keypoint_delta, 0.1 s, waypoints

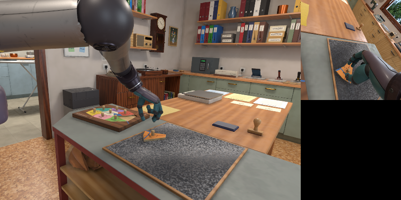R 5 247 708, 0 100 0, 99 0 13, 28, tips 15 26 124, 24 68 125, 6 68 125, -10 40 66, -22 39 59. Camera 330, 1 24 97, 100 -5 0

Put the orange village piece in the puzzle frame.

R518526482498501501507500501t500501500i500500500m500499500r500500500l501500499
